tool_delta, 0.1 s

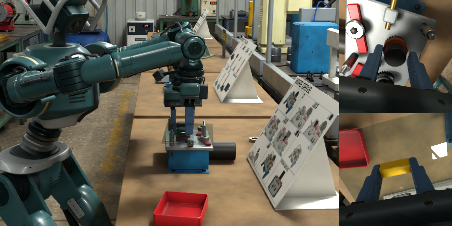R 55 375 1417, 0 100 0, 6 0 100, 43. L 42 441 1643, 0 100 0, -100 0 -8, 40. Base. Camera 554, 0 23 97, 100 -1 0

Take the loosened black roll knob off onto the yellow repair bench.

R500500499500500500490 L500500500500500555500 B500500500
